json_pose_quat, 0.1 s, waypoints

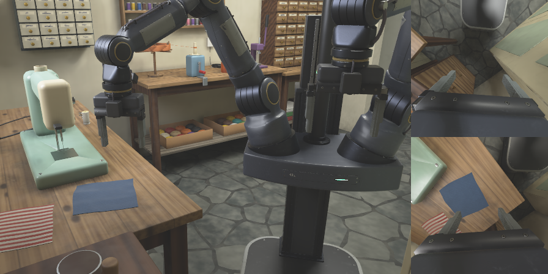R 393 -505 159, -1 1 -100, -11 99 1, 86. L 446 -7 249, 0 0 -100, 0 100 0, 110. Camera 1128 -122 463, -91 -21 -34, -23 97 0
{"right": {"position": [0.393, -0.505, 0.159], "rotation": [0.003, 0.054, -0.999, -0.003], "gripper": 0.086}, "left": {"position": [0.446, -0.007, 0.249], "rotation": [0.000, 0.000, -1.000, -0.001], "gripper": 0.110}}

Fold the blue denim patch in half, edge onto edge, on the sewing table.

{"right": {"position": [0.406, -0.542, 0.136], "rotation": [-0.002, 0.098, -0.995, 0.000], "gripper": 0.066}, "left": {"position": [0.446, -0.007, 0.248]}}
